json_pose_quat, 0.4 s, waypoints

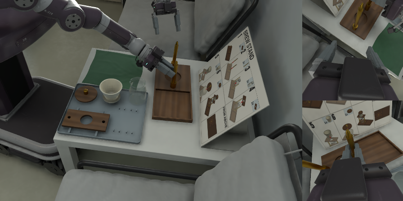R 590 182 97, 91 -4 -41, -5 -100 1, 15. L 494 405 138, 39 -48 -79, -78 -63 0, 94. Base. Camera 743 -652 844, -18 65 -74, 94 34 6
{"right": {"position": [0.590, 0.182, 0.097], "rotation": [0.015, 0.839, -0.018, 0.543], "gripper": 0.015}, "left": {"position": [0.494, 0.405, 0.138], "rotation": [0.140, 0.852, -0.410, 0.294], "gripper": 0.094}, "base": [0.000, 0.000, 0.000]}

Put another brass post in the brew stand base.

{"right": {"position": [0.588, 0.182, 0.085], "rotation": [0.015, 0.840, -0.017, 0.543], "gripper": 0.000}}
